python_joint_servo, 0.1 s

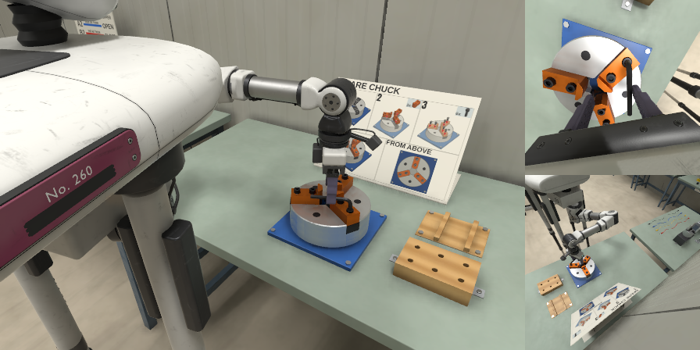R joints -19 107 81 116 70 90 -22, 553 -281 991, -2 0 -100, -97 -24 2, 67. Torso joints 609. Base. Camera -149 -406 1463, 79 33 -52, 36 -93 -4
arm.servo_j([-0.339, 1.872, 1.415, 2.024, 1.215, 1.571, -0.385])
arm.gripper.move(0.067)
torso.move(0.609)
base.move(0.000, 0.000, 0.000)

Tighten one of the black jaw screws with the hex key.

arm.servo_j([-0.341, 1.875, 1.418, 2.019, 1.224, 1.575, -0.383])
arm.gripper.move(0.065)
